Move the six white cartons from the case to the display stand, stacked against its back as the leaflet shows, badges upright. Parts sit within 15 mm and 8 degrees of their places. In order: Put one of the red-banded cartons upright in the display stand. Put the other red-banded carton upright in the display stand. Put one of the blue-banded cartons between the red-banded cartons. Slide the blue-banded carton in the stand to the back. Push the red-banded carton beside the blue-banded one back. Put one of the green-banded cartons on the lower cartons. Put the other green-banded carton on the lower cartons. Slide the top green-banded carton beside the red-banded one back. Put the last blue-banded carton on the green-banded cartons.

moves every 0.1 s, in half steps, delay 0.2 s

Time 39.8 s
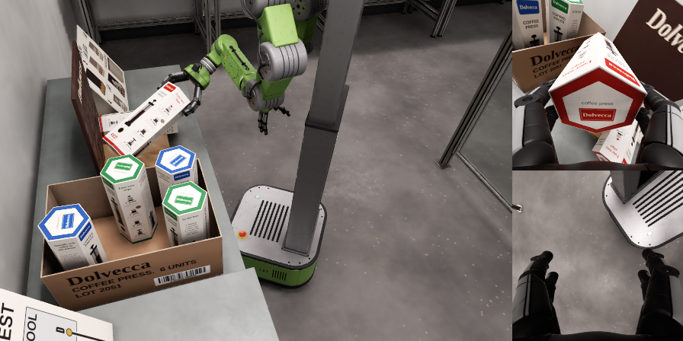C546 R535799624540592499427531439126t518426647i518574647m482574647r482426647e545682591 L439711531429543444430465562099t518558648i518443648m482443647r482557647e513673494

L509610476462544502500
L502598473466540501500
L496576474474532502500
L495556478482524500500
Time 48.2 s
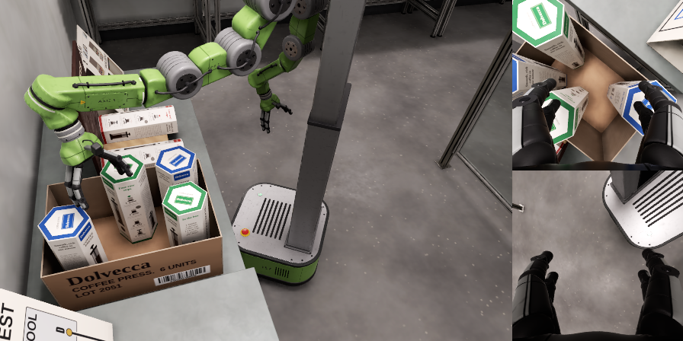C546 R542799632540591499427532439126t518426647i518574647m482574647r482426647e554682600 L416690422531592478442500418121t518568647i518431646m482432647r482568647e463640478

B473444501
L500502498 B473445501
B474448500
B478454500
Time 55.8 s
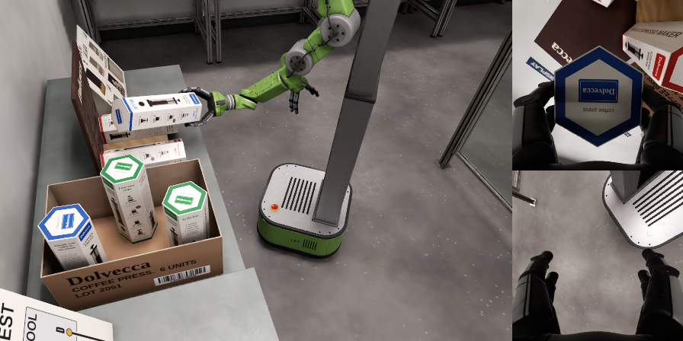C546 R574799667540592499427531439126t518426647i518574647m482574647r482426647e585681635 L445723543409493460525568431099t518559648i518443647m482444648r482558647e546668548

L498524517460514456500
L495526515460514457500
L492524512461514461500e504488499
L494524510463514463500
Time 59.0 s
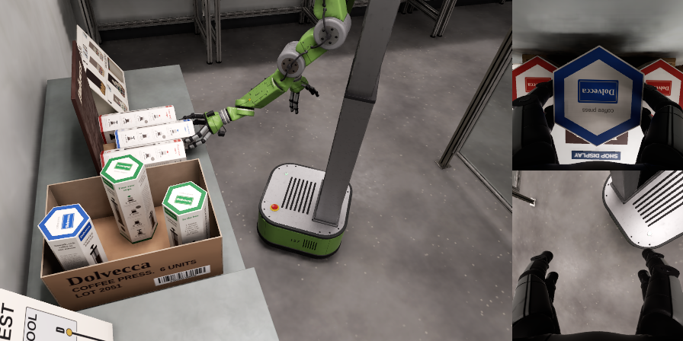C546 R574799667540592499427531439126t518426647i518574647m482574647r482426647e585682635 L441757548409533473529500404107t518562647i518440647m482440648r482562647e538673550

Li500493500m500492499
L504502499t500503500m500497499r500503500
L504504499m500500499r500499500
Lt500499500
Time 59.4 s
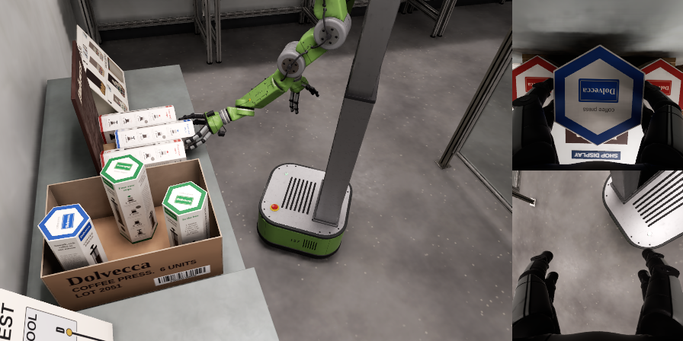C546 R575799667540592499427531439126t518426647i518574647m482574647r482426647e585682634 L441757548409533473529500404122t518570647i518432647m482432647r482570647e538673550

hold
hold
L520498506500498498500
L542496513
L559498518
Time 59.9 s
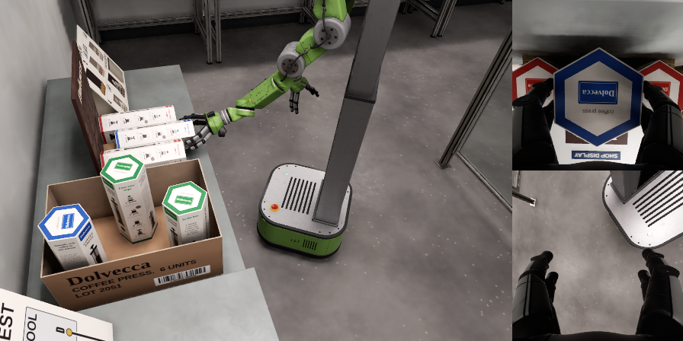C546 R574799667540592499427531439126t518426647i518574647m482574647r482426647e585682634 L442757549410533473529500404121t518569647i518432647m482432646r482568647e539672550

L563498515
L551498499
L534498478
L520500461
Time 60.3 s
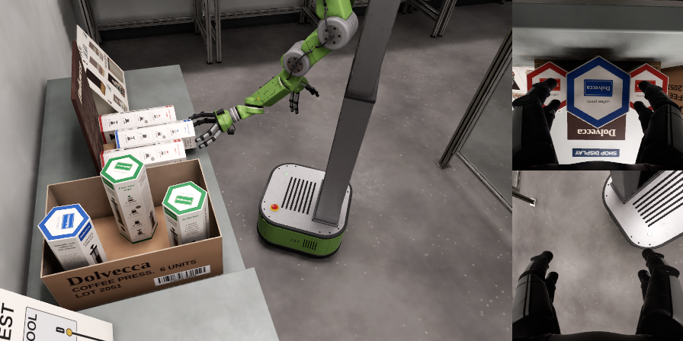C546 R575799667540592499427531439126t518426647i518574647m482574647r482426647e585682634 L454757552410534472529499404121t518569647i518432647m482432646r482568647e546670548

L510500453
L492500461
L474500473
L461498482
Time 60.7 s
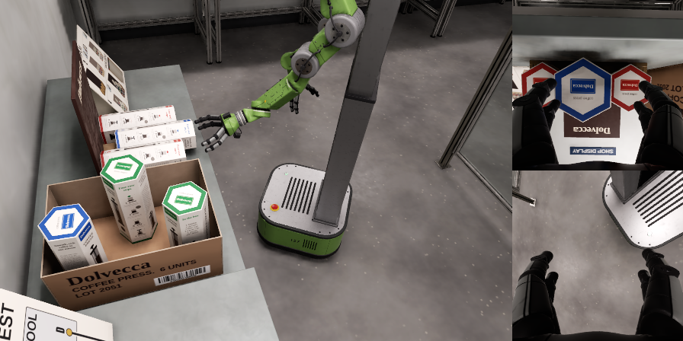C546 R575799667540592499427531439126t518426647i518574647m482574647r482426647e585682634 L457757543410534472529500404121t518569647i518432647m482432646r482568647e551670546

L458500485
L452500486m500502501
L454500485
L463498488m500503501
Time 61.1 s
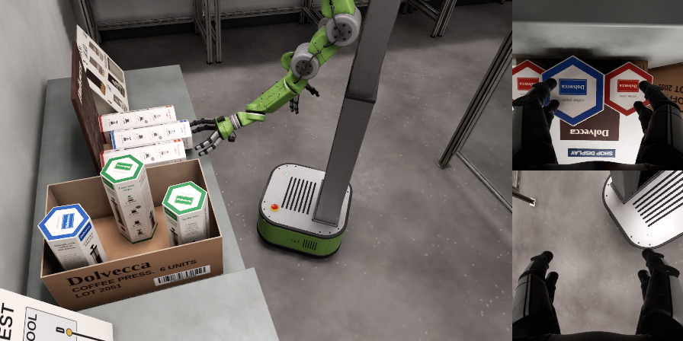C546 R575799667540592499427531439126t518426647i518574647m482574647r482426647e585682634 L449757540410533473529500404121t518569647i518432647m482430646r482568647e546672547

L474498491
L487500495
hold
Lm500504502
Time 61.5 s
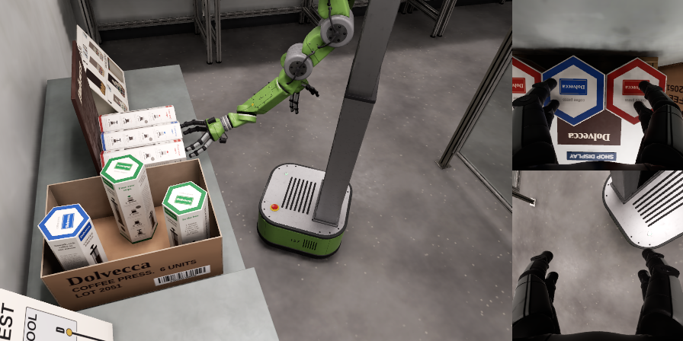C546 R575799667540592499427531439126t518426647i518574647m482574647r482426647e585682634 L442757538410533473529500404121t518569647i518432647m482430646r482568647e542673548

hold
L502500500
L517500504
L537498508500500502500
L544486507504500509500m500500499
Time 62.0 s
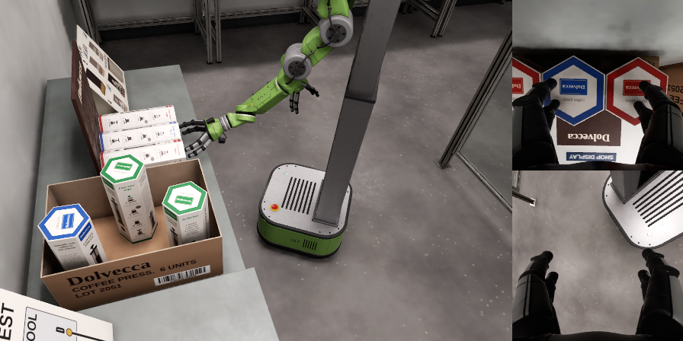C546 R575799667540592499427531439126t518426647i518574647m482574647r482426647e585682634 L443757538410533472529500404121t518569647i518432647m482432647r482568647e543673547

L540470497509498521500m500498499
L530446485516498537500
L524428476523500550500
L520418469527502558500
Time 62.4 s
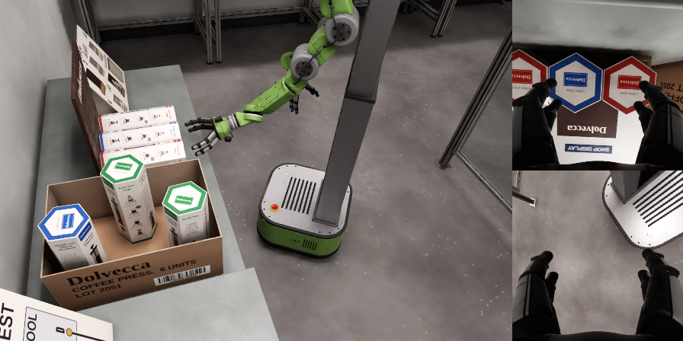C546 R575799667540592499427531439126t518426647i518574647m482574647r482426647e585682634 L451752538407525473530507405121t518568647i518432647m482433647r482568647e552673546

L519416467527502560500
L517416464526502562500
L518418459526504562500
L519418457526506562500
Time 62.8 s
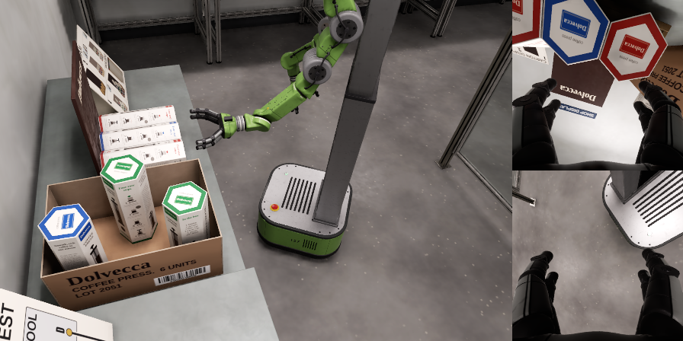C546 R575799667540592499427531439126t518426647i518574647m482574647r482426647e585682634 L455732531404487475518540410121t518569647i518432647m482432647r482568647e558676546

L520418453526506562500
L522418448526506562500
L525420444525508560500
L526422441525510560500
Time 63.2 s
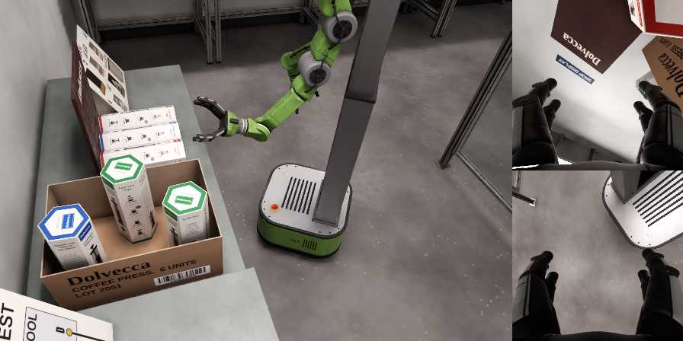C546 R575799667540592499427531439126t518426647i518574647m482574647r482426647e585682634 L459716522414456474496557418121t518569647i518432647m482432647r482568647e554680547

L528424439524512562500
L529428436522512563500e442500478
L531432434521512561500
L531436434521512561500
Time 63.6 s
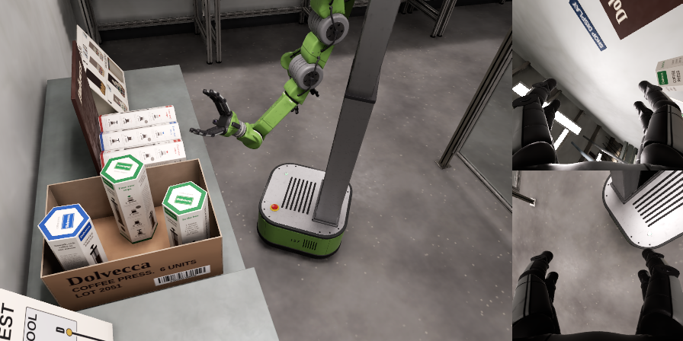C546 R575799667540592499427531439126t518426647i518574647m482574647r482426647e585682635 L465699510438428469463562431121t518569647i518432647m482432647r482568647e545681544

L532440432522510563500
L532446432520510563500
L532450432518510564500
L532456432518510564500
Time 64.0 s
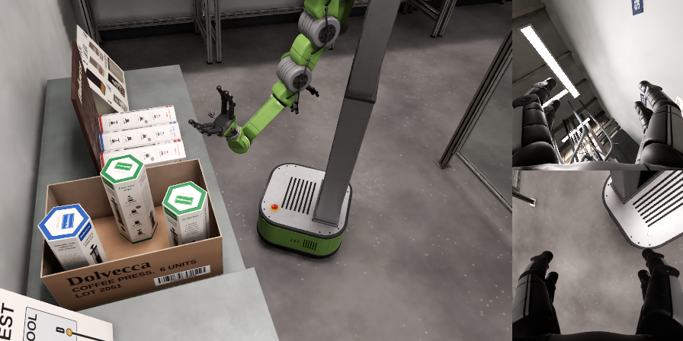C546 R575799667540592499427531439126t518426647i518574647m482574647r482426647e585682635 L472685495470413461432548445121t518569647i518432647m482432647r482568647e535681539

L533460434518510564500
L531466434516510564500
L529472434514508565500
L525478435512506565500
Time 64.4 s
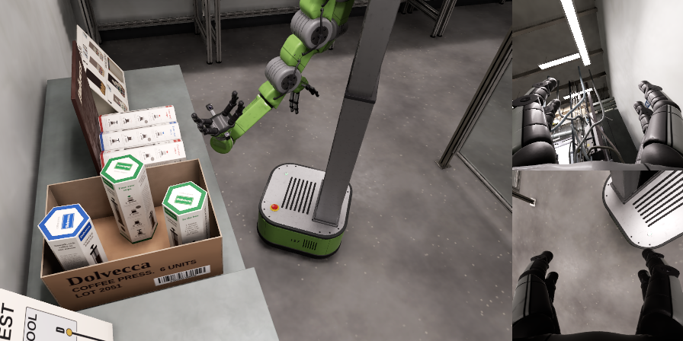C546 R574799667540592499427531439126t518426647i518574647m482574647r482426647e585682635 L480677480507413450412519456121t518569647i518432647m482432647r482568647e526678535

L523482438510506565500
L522486440510504565500
L520490440508502566500
L516494443506500566500
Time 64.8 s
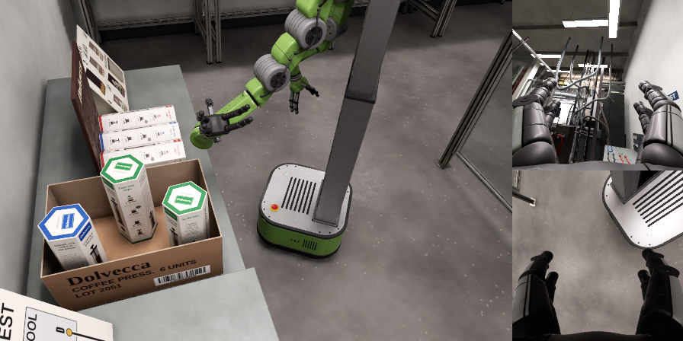C546 R574799667540592499427531439126t518426647i518574647m482574647r482426647e585682635 L486673466542429443411479460121t518569647i518432647m482432647r482568647e516672529

L513498446506500566500
L510502451504498565500
L506504454504496565500
L503506456502492565500
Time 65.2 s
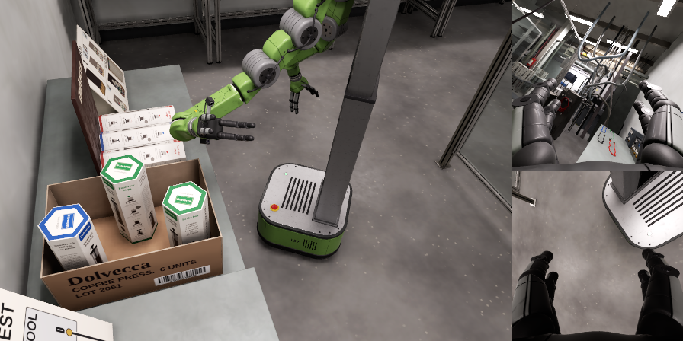C546 R574799667540592499427531439126t518426647i518574647m482574647r482426647e585682635 L490673454569459440430442459121t518569647i518432647m482432647r482568647e507664523

L499506459502490565500
L496508464501488563500
L491508467501488563500
L489508470501486563500
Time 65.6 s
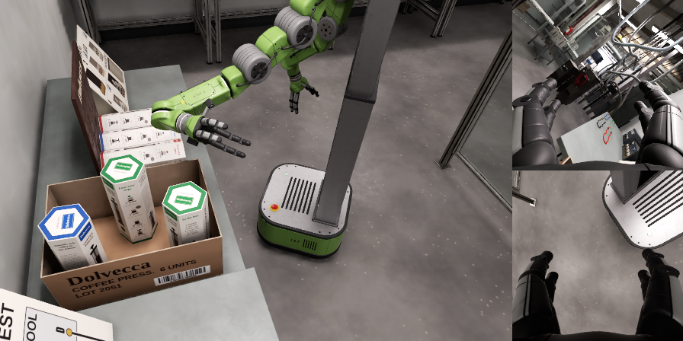C546 R574799667540592499427531439126t518426647i518574647m482574647r482426647e585682635 L490677444585501447472415455121t518569647i518432647m482432647r482568647e501657516

L486508472501484563500
L482508473501482563500
L478508476501480561500
L479508478500482557500
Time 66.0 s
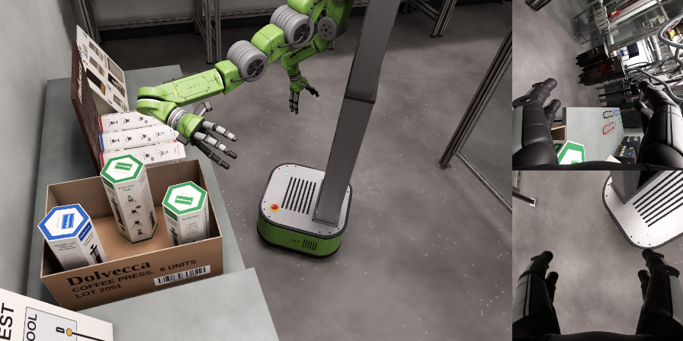C546 R574799667540592499427531439126t518426647i518574647m482574647r482426647e585682635 L486680438581540457519413454121t518569647i518432647m482432647r482568647e498651509

L477508478499484553500
L477506480500484549500
L477504480500484545500
L475506481500486545500
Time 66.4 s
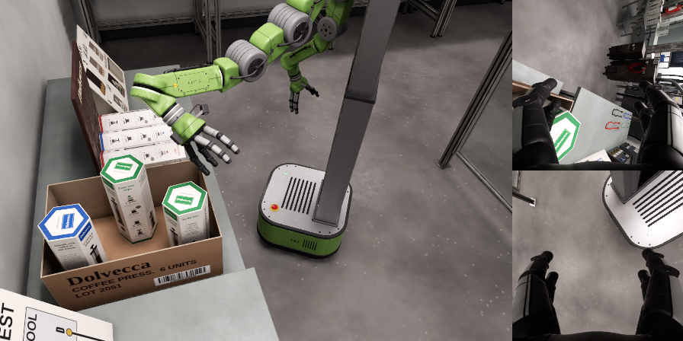C546 R574799667540592499427531439126t518426647i518574647m482574647r482426647e585682635 L481683434567566466552426458121t518569647i518432647m482432647r482568647e499648503

L473508481500486545500
L473508479500486547500
L471508478498484547500
L468508474498484549500
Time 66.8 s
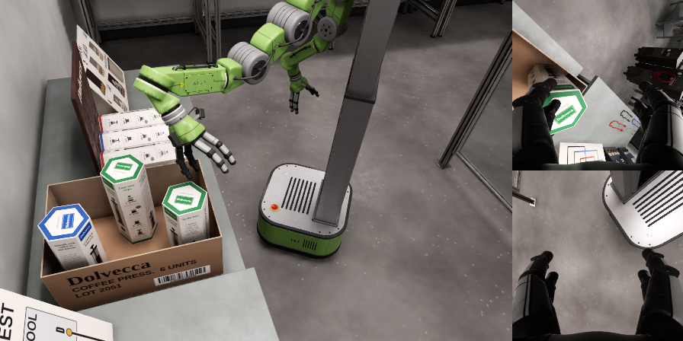C546 R574799667540592499427531439126t518426647i518574647m482574647r482426647e585682635 L474686429545585472578447466121t518569647i518432647m482432647r482568647e501648498

L466508475499484551500
L468508474498484549500
L470506476498484546500
L478504482497488533500
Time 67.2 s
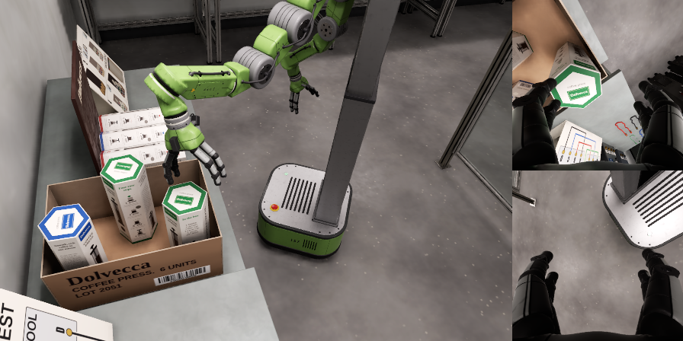C546 R574799667540592499427531439126t518426647i518574647m482574647r482426647e585682635 L465688424516596476595479477121t518569647i518432647m482432647r482568647e505649494

L488502490496494521500
L495500497498498511500
hold
hold
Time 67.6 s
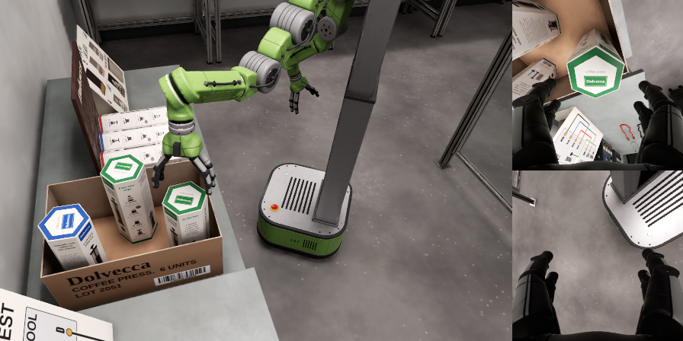C546 R574799667540592499427531439126t518426647i518574647m482574647r482426647e585682635 L460689420497597475599499485121t518569647i518432647m482432647r482568647e508651494

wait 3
L505496503
hold
hold
L502498502
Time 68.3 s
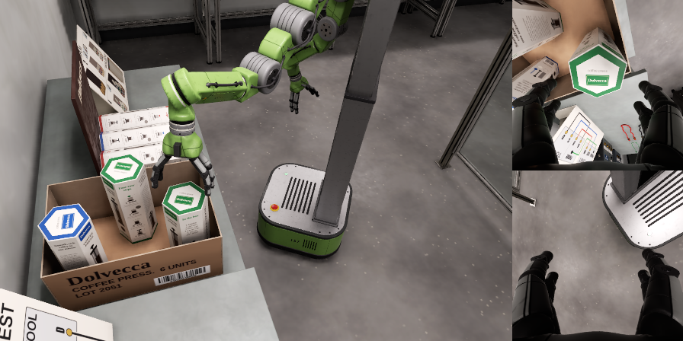C546 R574799667540592499427531439126t518426647i518574647m482574647r482426647e585682635 L460689420496597475599500485121t518569647i518432647m482432647r482568647e508651494

hold
L502502502
L501516504
L501536504498500502500
L501552504
L502558502t500497500i500503500m500502500r500498500
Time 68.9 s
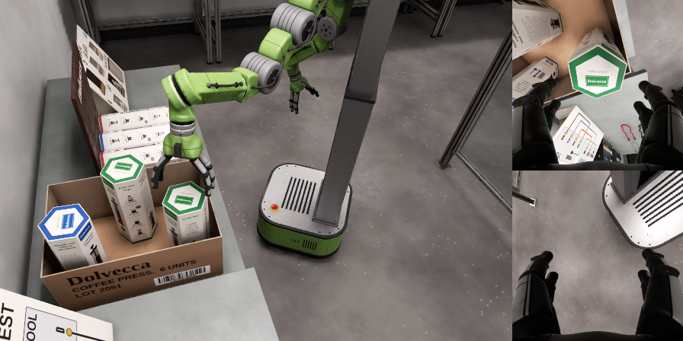C546 R574799667540592499427531439126t518426647i518574647m482574647r482426647e585682635 L460692420496597475599500485121t518569647i518432647m482432647r482568647e509653495

L502558502t500492500i500508500m500508500r500492500
L502556502t500488500i500512500m500511500r500489500
L502542502i500511500m500511500r500489500
L503526503i500510500m500510500r500490500
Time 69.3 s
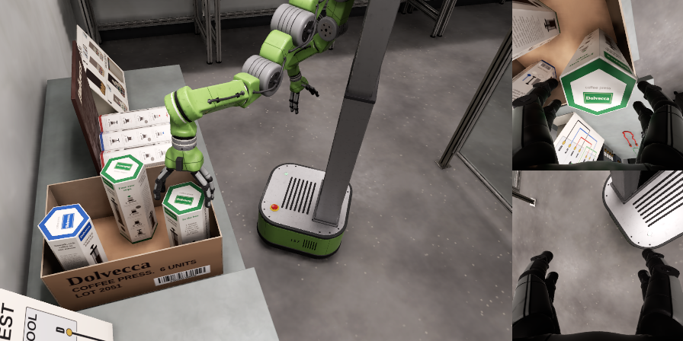C546 R574799667540592499427531439126t518426647i518574647m482574647r482426647e585682635 L460705420496597474599500485110t518563647i518437647m482437647r482563647e510656496

L503514503t500495502i500514502m500513502r500487502
Lt500484502i500529501m500528501r500471501
Lt500474501i500541498m500541498r500458498
Lm500540498r500458498
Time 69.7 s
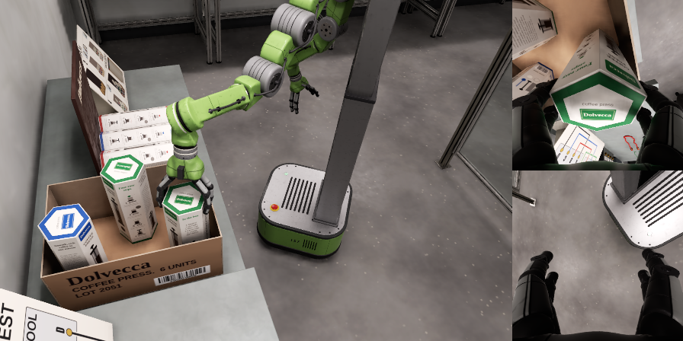C546 R575799667540592499427531439126t518426647i518574647m482574647r482426647e585682635 L460709420495596474599501485102t518560647i518442646m482442647r482560646e511656497

L502504502
L505488503502502498500
L505468503503502497500
L504436499
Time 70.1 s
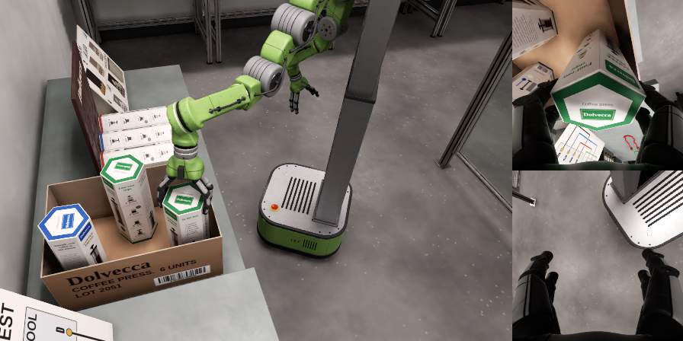C546 R574799667540592499427531439126t518426647i518574647m482574647r482426647e585682635 L460709421496597474599500484099t518558647i518443647m482443647r482558647e511656497

L500412500
L496410509496502501500
L488420521492506500500
L472432541483514498500
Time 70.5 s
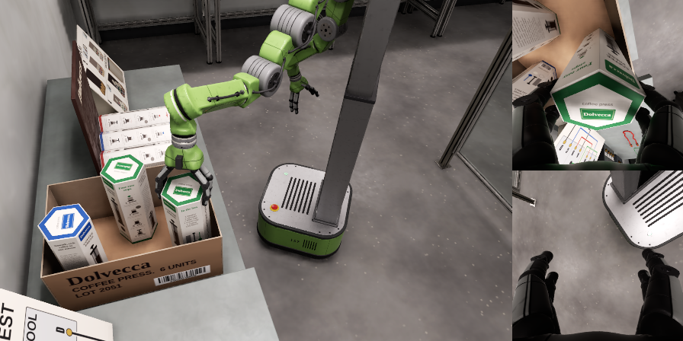C546 R574799666540592499427531439126t518426647i518574647m482574647r482426647e585682635 L460695421496597474599500483099t518558647i518443647m482443647r482558647e509654495

L456440563474524495500
L449448587467532489500
L451456603461534480500
L461464611459534470500
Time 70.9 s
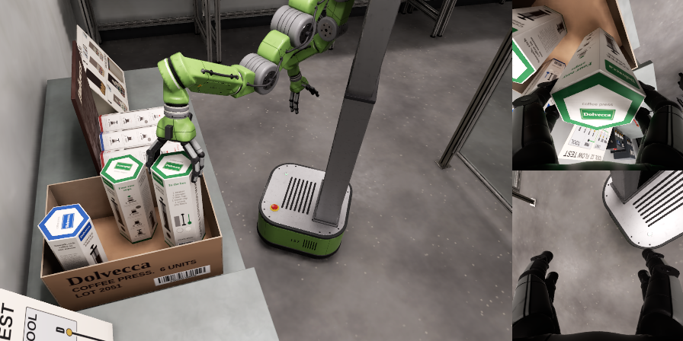C546 R574799666540592499427531439126t518426647i518574647m482574647r482426647e585682635 L452684433494591459594492468099t518558647i518443647m482443647r482558647e506659506

L470470609458532466500
L480480607460532466500
L487488601460532466500
L494494595463528469500
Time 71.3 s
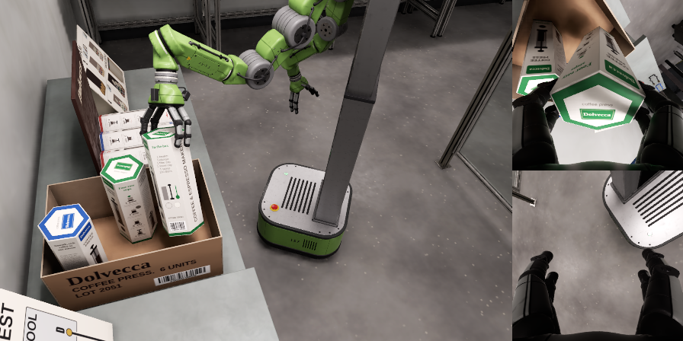C546 R574799667540592499427531439126t518426647i518574647m482574647r482426647e585682635 L444678455500576435579460454099t518558647i518443647m482443647r482557647e506667525

L497498591465526471500
L501504588467526470500
L504506585469526470500
L506510587467526470500
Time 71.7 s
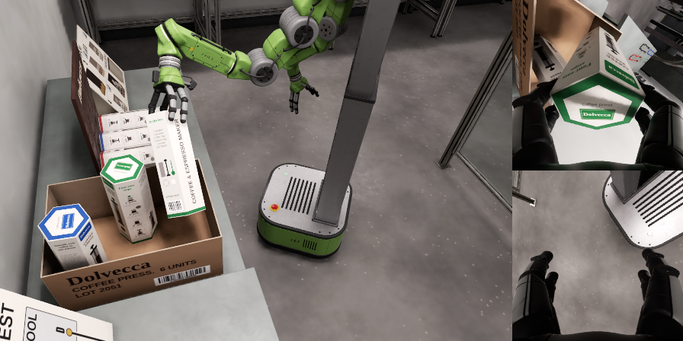C546 R574799667540592499427531439126t518426647i518574647m482574647r482426647e585682635 L443679474500557418557432453099t518558647i518443647m482442647r482557647e513674539

L509514590465526469500
L513520597462530465500i500541498m500541498
L516524601459532462500
L517528599459532462500
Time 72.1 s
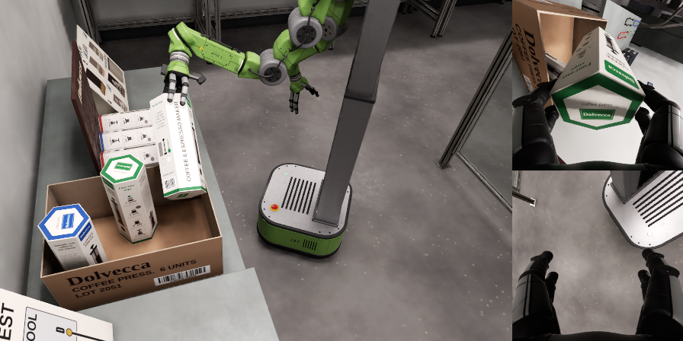C546 R574799667540592499427531439126t518426647i518574647m482574647r482426647e585682635 L444682493492537407529412463099t518557647i518442647m482442647r482557647e524679547

L516528593461534463500
L513528581464532467500t500478501i500543497m500542497
L512528567467530470500
L510526557469528472500
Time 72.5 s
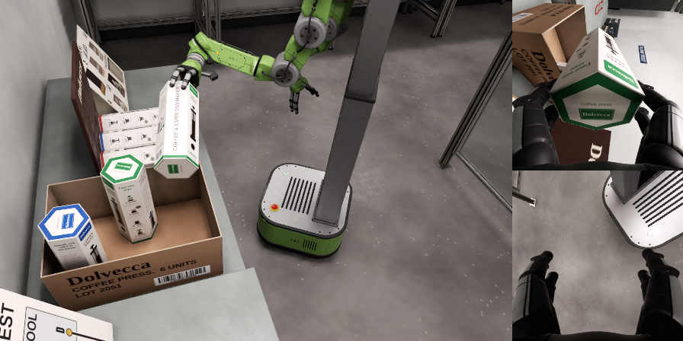C546 R574799667540592499427531439126t518426647i518574647m482574647r482426647e585682635 L447688513475515404498401485099t518557648i518442647m482442647r482556647e536682550

L508528554471528471500
L505532552469530470500
L503534553466534466500
L501536553466536464500
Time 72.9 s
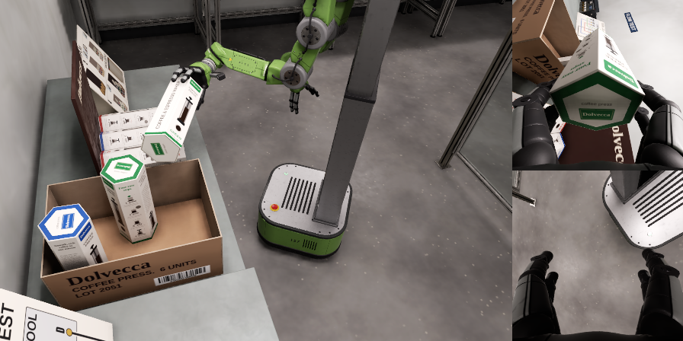C546 R574799667540592499427531439126t518426647i518574647m482574647r482426647e585682635 L447694525457504410475403508099t518557648i518442647m482442647r482556647e544684549

L497538552465536462500
L494540546465536462500
L491540545463536463500
L487540544463536463500
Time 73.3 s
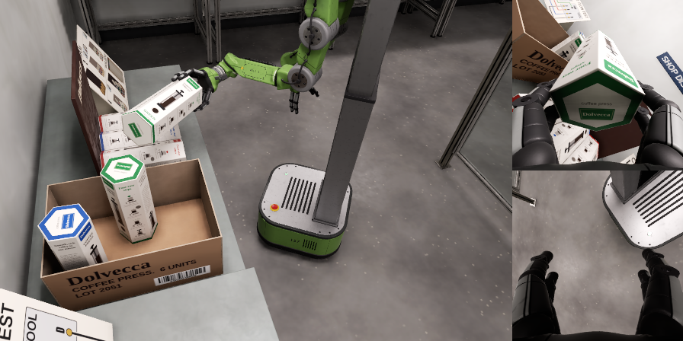C546 R574799667540592499427531439126t518426647i518574647m482574647r482426647e585682635 L446703537435499424456419539099t518557648i518442647m482442647r482557647e551684546

L485538542463536461500
L482536541463536463500
L478534540461536463500
L475534538461534463500
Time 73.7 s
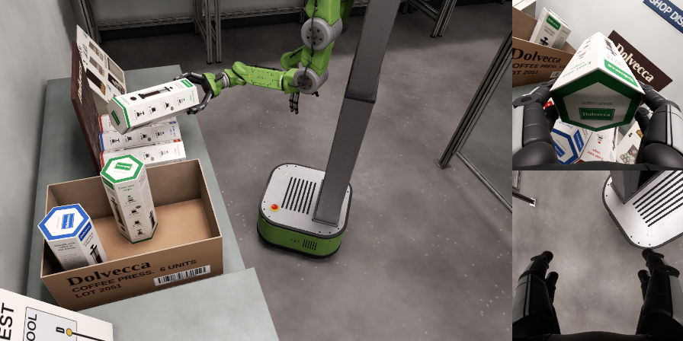C546 R574799667540592499427531439126t518426647i518574647m482574647r482426647e585682635 L442712547417504444451447569099t518557648i518442647m482442647r482557647e555684543

L471532535462532465500
L469528529467530470500
L471522525472526475500
L473516518478520482500
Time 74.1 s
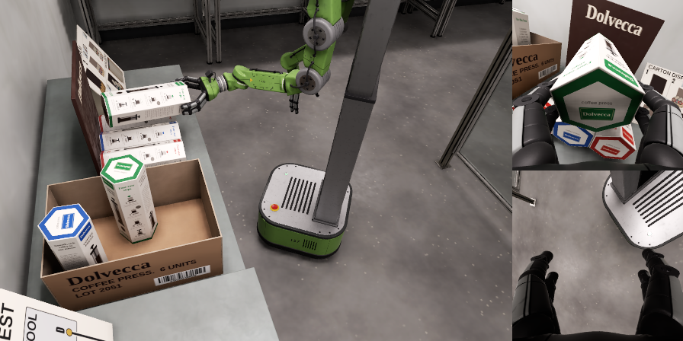C546 R574799667540592499427531439126t518426647i518574647m482574647r482426647e585682635 L435720555408515463460481590099t518558648i518442647m482442647r482557647e556684543

L478510513483516487500
L487504507488510492500
L493502504491506498500
hold
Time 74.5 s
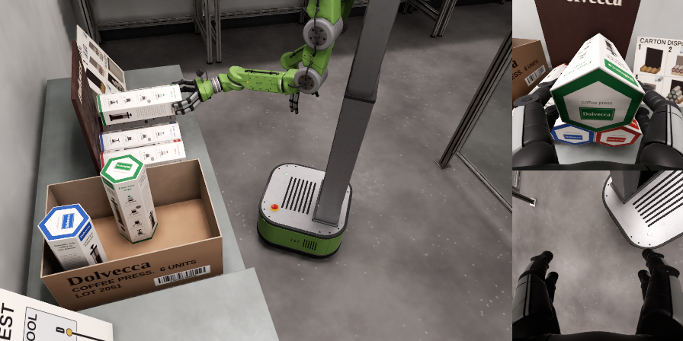C546 R574799667540592499427531439126t518426647i518574647m482574647r482426647e585682635 L430724559407523472471499596099t518558648i518443647m482442647r482557647e554684544

L500496500498500502500
L502494500499500504500
hold
hold
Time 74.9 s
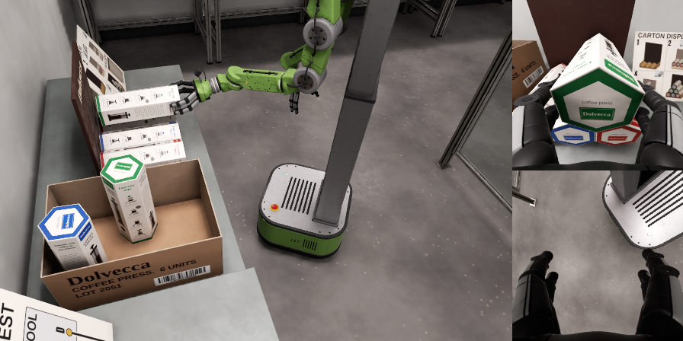C546 R574799667540592499427531439126t518426647i518574647m482574647r482426647e585682635 L430725559407523472472500596099t518558648i518443647m482442647r482557647e553684544

L504494499499500506500
hold
L495500497
L484508493499498504500
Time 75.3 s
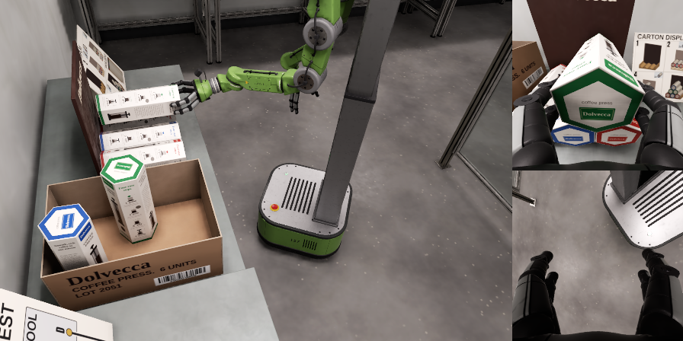C546 R574799667540592499427531439126t518426647i518574647m482574647r482426647e585682635 L430724559406522473472499596099t518558648i518443647m482442647r482557647e554684544

L479516490499496506500
L482524492
L489526494
L497522497
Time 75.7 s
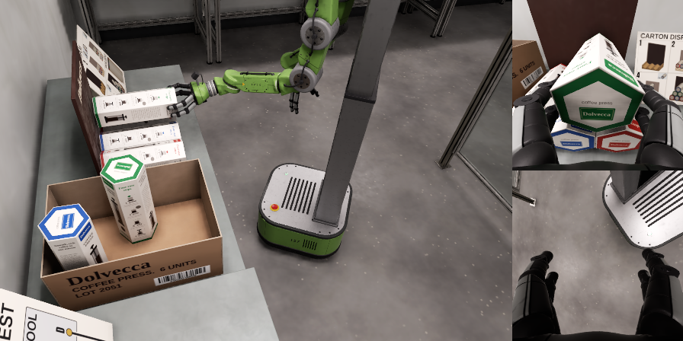C546 R574799667540592499427531439126t518426647i518574647m482574647r482426647e585682635 L426729558407521471470499595099t518558648i518443647m482442647r482557647e549684547

L502518500500498500500t500489501i500521501m500521501r500480501
L504514499t500501500i500500501m500500501r500500501
L504508499498500502500i500499500m500499500r500501500
L504504499t500501500i500499500m500499500r500501500
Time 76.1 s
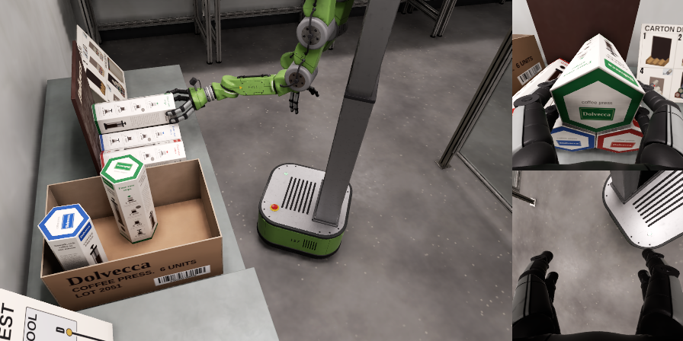C546 R574799667540592499427531439126t518426647i518574647m482574647r482426647e585682635 L425734557407522470469499595101t518559648i518441647m482441647r482558647e546684548

Lt500501500i500499500m500499500r500501500
Lt500502500i500499500m500499500r500502500
Lt500509499i500492500m500492500r500508500
Lt501510499r500508500
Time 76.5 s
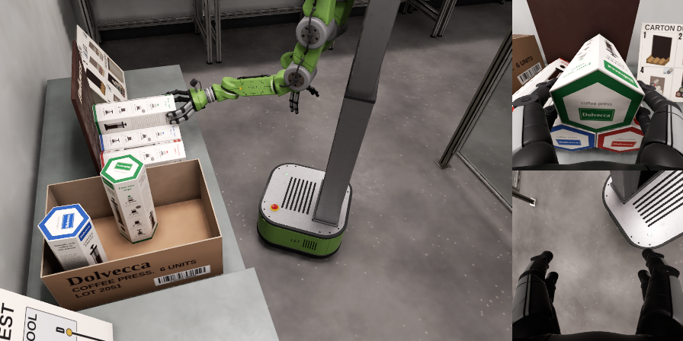C546 R574799667540592499427531439126t518426647i518574647m482574647r482426647e585682635 L425734557407521470470499595107t518561648i518438647m482438647r482560647e545684548

Lt501506499i500495500m500495500
L502502498
Lt500498500
L502500498t500499500
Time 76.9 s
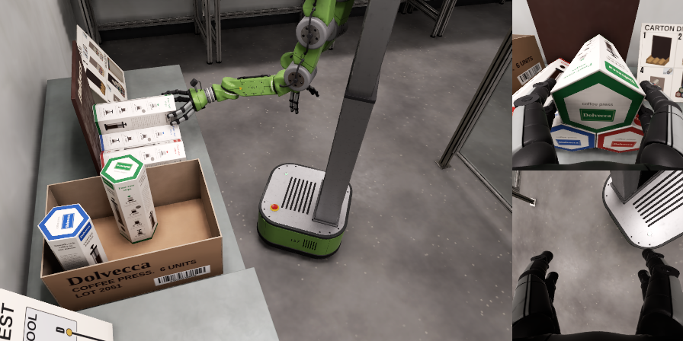C546 R574799667540592499427531439126t518426647i518574647m482574647r482426647e585682635 L425734557407521470470499595122t519569647i518431647m482431647r482569647e545684548

hold
hold
L522498506
L543498511
L561498517
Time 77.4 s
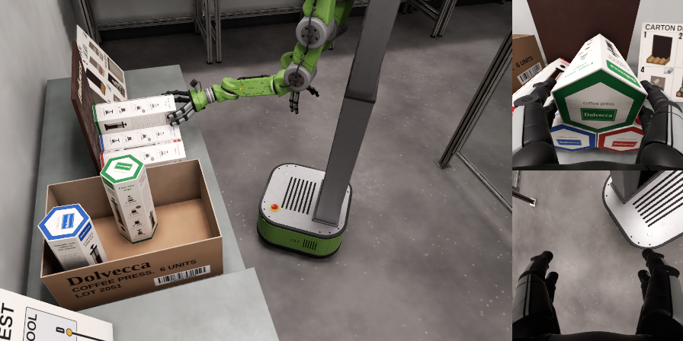C546 R574799667540592499427531439126t518426647i518574647m482574647r482426647e585682635 L427734558407521470470499595121t519568647i518432647m482431647r482569647e547684548

L567496518
L566492510506494501500
L557484500515488501500
L545468482527476500500
